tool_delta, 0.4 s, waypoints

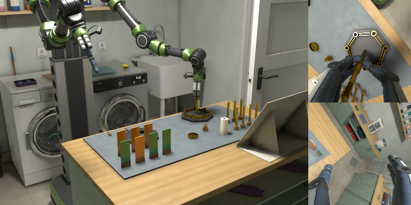R -241 244 1239, 40 59 -70, -7 -74 -67, 126, tips 0 -75 146, 12 74 147, -12 74 147. L 237 587 1812, -6 98 -21, 26 22 94, 1, tips 0 14 144, 12 -4 146, -12 -4 146. Base. Camera 1573, -1 32 95, 100 2 0

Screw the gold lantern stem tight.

R500500500500500500500i500500500m500500500 L501501499500525617499t500489496i500507497m500508496 B500500500
